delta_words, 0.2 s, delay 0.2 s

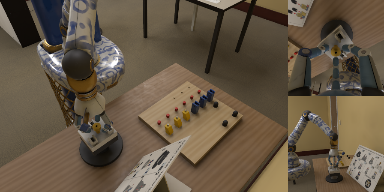R -166 566 430, -1 100 3, -89 -2 46, 40, tips 0 -29 146, 23 14 146, -24 13 146. Base. Camera 704, -1 71 71, 100 2 0

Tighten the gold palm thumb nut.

R right 0 ccw 55 tipright 2 open 1t500501501i501500500m499500500 B500500500
